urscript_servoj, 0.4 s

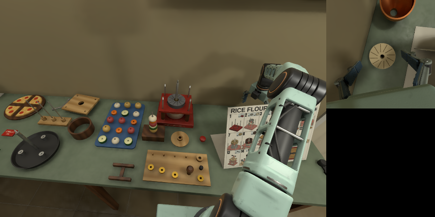R joints 32 65 12 52 -21 55 41, 654 -355 64, 11 -18 -98, -85 -53 0, 130. Torso joints 448. Base. Head 4 46. Camera 0 141 705, 69 5 -72, 7 -100 0
servoj([0.5609, 1.1393, 0.2032, 0.9060, -0.3618, 0.9516, 0.7141])
rq_move(15)
set_torso([0.448])
set_base([0.000, 0.000, 0.0000])
set_head([0.0710, 0.8040])

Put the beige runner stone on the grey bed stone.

servoj([0.5614, 1.1420, 0.1970, 0.9301, -0.3654, 0.9219, 0.7239])
